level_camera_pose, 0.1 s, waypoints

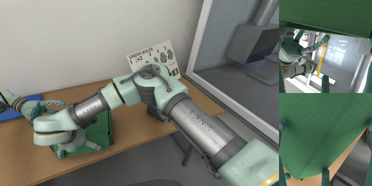R -240 499 302, -9 91 40, 21 41 -89, 142, tips 0 -81 147, 72 42 146, -72 42 146. L -344 449 384, 94 33 -14, -11 65 76, 142, tips 0 83 147, 71 -41 147, -71 -41 146. Base. Camera 567, 0 62 78, 100 0 0
R440625326491591540521541411142t500500500i500500500m500500500 L414612346594533486489565576142t500500500i500500500m500500500 B500500500

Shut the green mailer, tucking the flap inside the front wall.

R439625329489588546520547414142t500500501i498498501m501499500 L414612346594532486489565575142t500499500i501500499
